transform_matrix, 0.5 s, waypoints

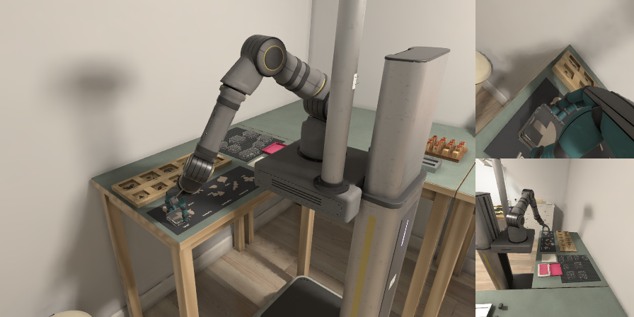R 291 388 26, 2 -2 -100, 100 -5 2, 51, tips 12 7 104, 18 71 106, 3 71 105. Base. Camera -387 836 584, 62 -65 -44, -73 -69 -2
matrix: 0.052 0.998 0.019 0.291 0.998 -0.051 -0.024 0.388 -0.023 0.020 -1.000 0.026; gripper: 0.051; thumb: 0.012 0.007 0.104; index: 0.018 0.071 0.106; middle: 0.003 0.071 0.105
base: 0.000 0.000 0.000

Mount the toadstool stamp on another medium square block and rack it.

matrix: -0.120 0.992 0.031 0.321 0.991 0.122 -0.063 0.371 -0.067 0.023 -0.998 0.059; gripper: 0.037; thumb: 0.014 0.019 0.103; index: 0.017 0.064 0.105; middle: 0.003 0.067 0.105
